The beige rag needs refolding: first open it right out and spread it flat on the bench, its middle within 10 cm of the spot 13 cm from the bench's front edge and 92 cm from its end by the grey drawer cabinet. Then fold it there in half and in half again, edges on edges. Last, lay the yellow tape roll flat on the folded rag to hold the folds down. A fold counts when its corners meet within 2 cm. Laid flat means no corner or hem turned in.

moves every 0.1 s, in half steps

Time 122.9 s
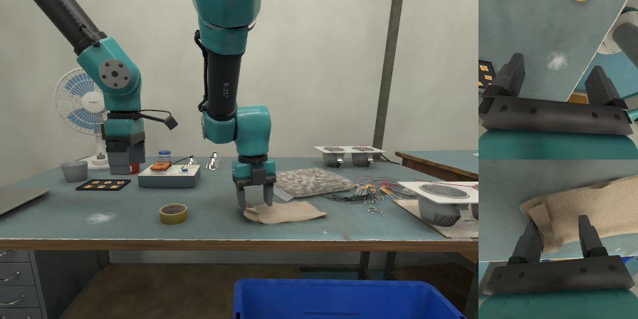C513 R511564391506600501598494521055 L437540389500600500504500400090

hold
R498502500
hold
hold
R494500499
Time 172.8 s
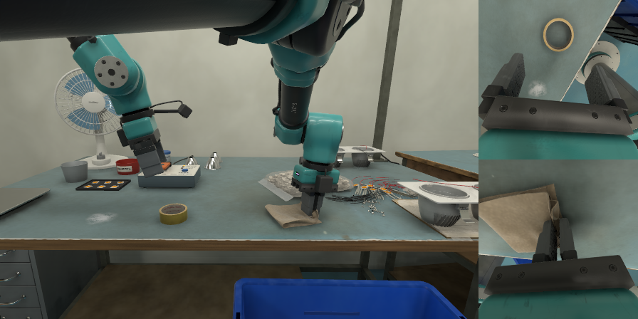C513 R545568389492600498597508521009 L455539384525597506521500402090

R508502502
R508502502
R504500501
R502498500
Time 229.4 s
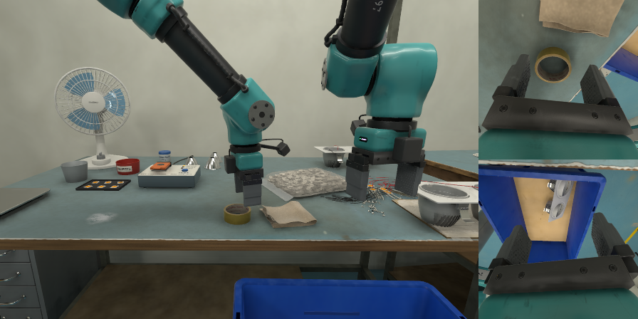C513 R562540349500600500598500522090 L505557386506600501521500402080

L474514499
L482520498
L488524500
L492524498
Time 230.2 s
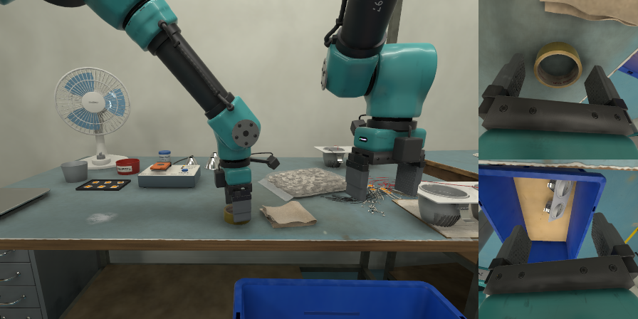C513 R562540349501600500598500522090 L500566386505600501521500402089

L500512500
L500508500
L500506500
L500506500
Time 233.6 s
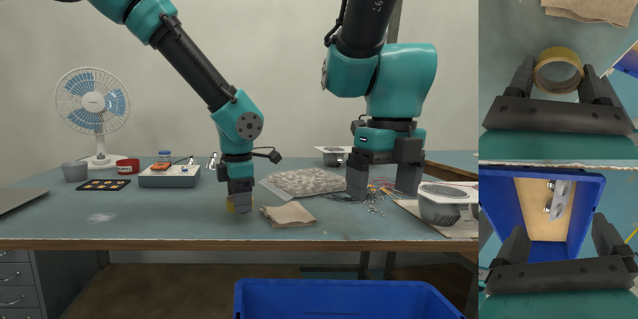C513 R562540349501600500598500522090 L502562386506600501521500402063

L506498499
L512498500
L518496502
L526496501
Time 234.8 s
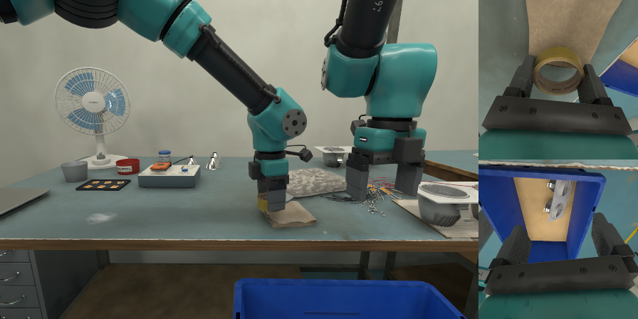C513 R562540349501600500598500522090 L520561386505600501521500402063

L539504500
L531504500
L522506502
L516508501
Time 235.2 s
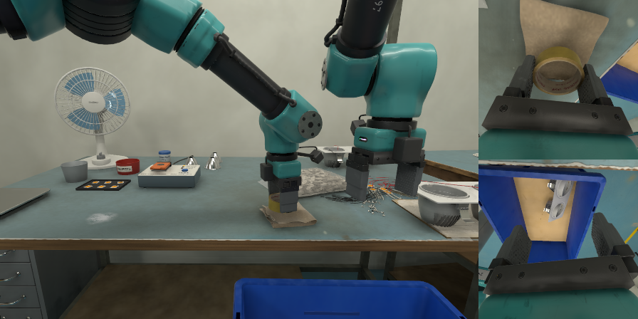C513 R562540349501600500598500522090 L527562386505600501521500402063

L512512500
L508512500
L504508501
L502506500
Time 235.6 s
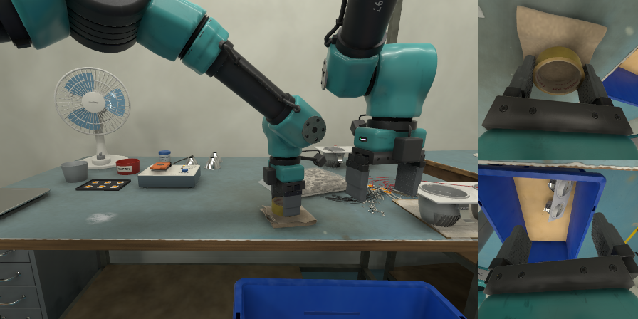C513 R562540349501600500598500522090 L529564386506600501521500402063

hold
L500502500
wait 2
L500502500
L500504500
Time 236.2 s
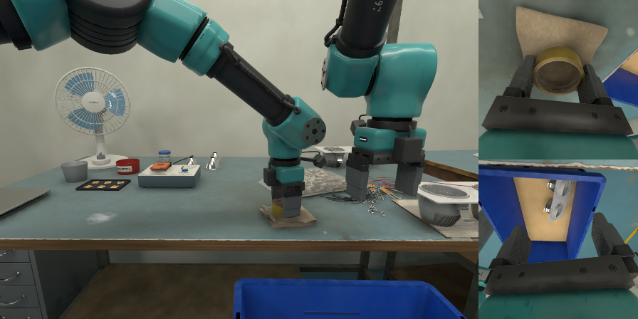C513 R562540349501600500598500522090 L529564386506600501521500402063

L500506500
L498508500
L498510500
L498508500
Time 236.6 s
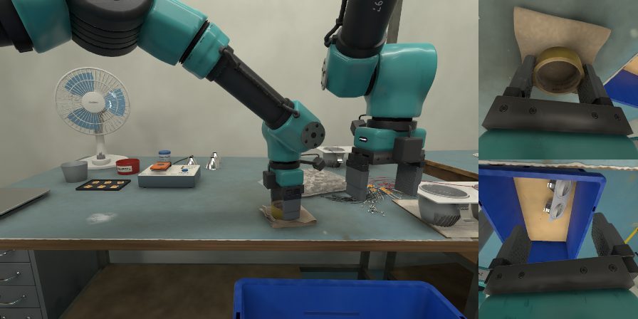C513 R562540349501600500598500522090 L529566386506600501521500402063

L498506502
L500504502
L500504500
hold
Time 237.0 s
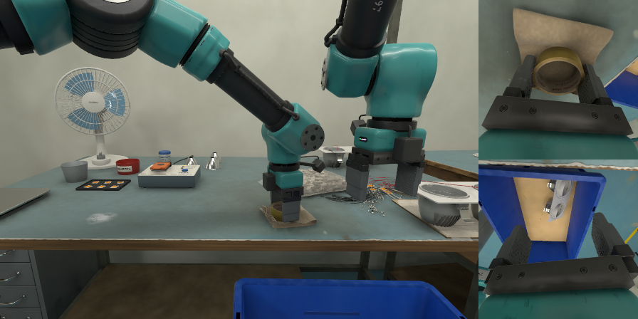C513 R562540349501600500598500522090 L529567386506600501521500402063

hold
hold
L500500500500500502514
L500500500500500500512
L500500500500500500500
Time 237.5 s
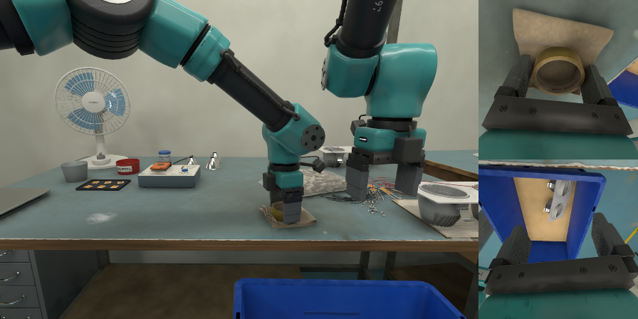C513 R562540349500600500598500522090 L529567386505600501521500402075

hold
hold
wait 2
L500498500
L500494500
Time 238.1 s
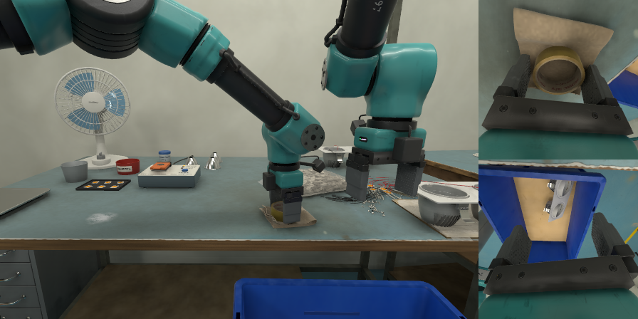C513 R562540349501600500598500522090 L529567386505600501521500402075

L502492500
L500490500
L500486500500500500506
L500478500
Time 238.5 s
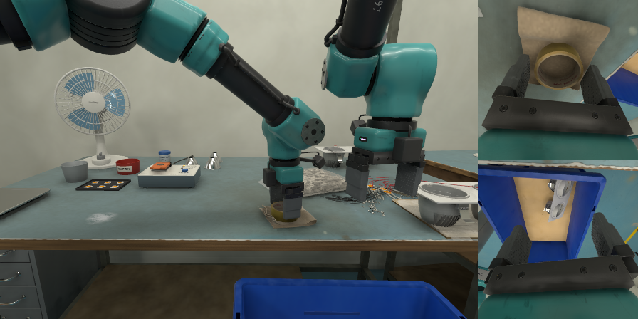C513 R562540349500600500598500522090 L529564386505600501521500402080

L500474500
L498468500
L494464499500500500509
L488462498
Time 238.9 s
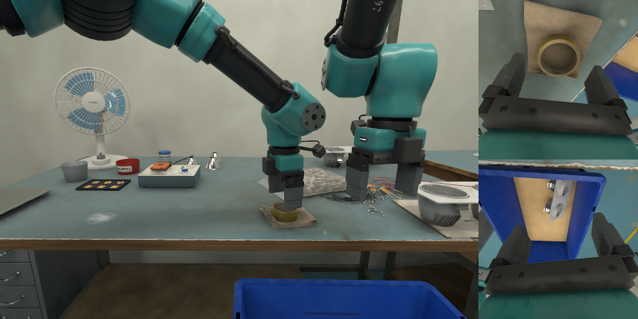C513 R562540349500600500598500522090 L528557386505600501521500402090

L480462496
L466460495
L456464493
L450468494
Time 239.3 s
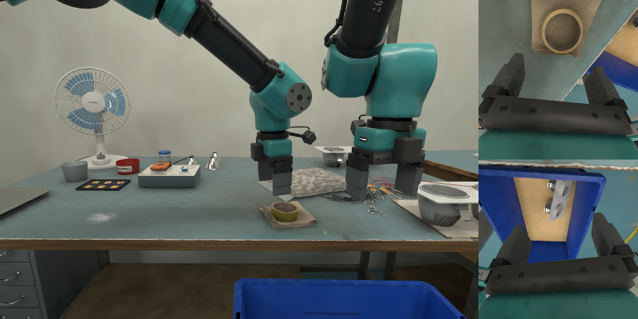C513 R562540349500600500598500522090 L520549385505600501521500402090

L448470494
L450474494
L453476493
L453480493
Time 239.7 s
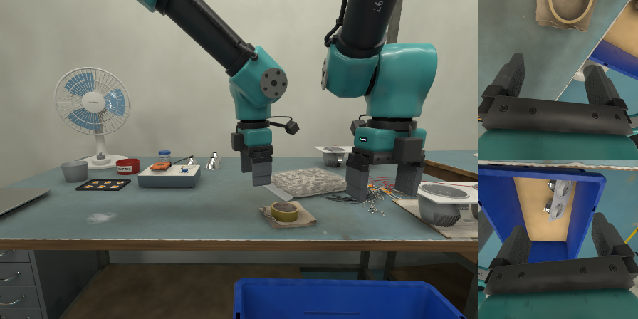C513 R562540349500600500598500522090 L509543383505600501521500402090

L450482494
L454486495
L460490494
L468494496
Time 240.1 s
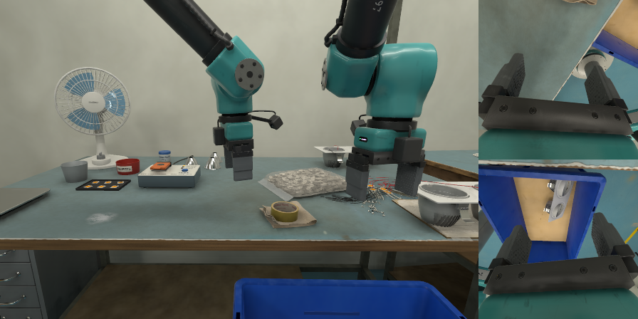C513 R562540349500600500598500522090 L500540382505600501521500402090

L472496496
L482498496
L490500498
hold
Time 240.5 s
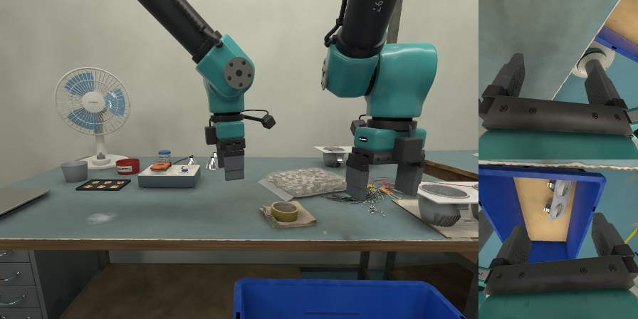C513 R562540349500600500598500521090 L496540382505600501521500402090

hold
hold
hold
hold
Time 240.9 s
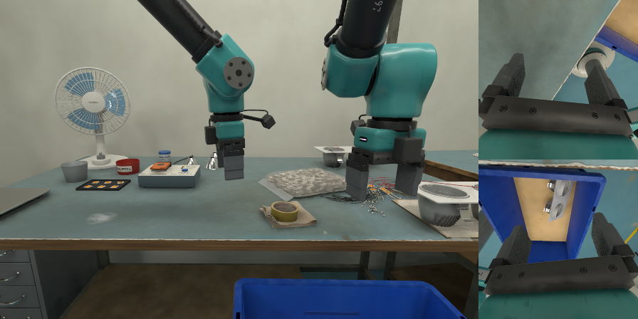C513 R562540349501600500598500522090 L496540382505600501521500402090

hold
hold
hold
hold
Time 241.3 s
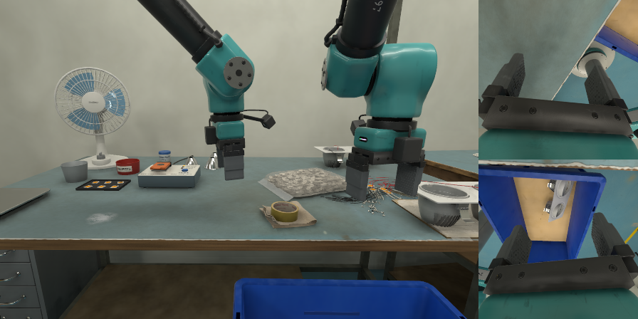C513 R562540349501600500598500522090 L496540382505600501521500402090

done
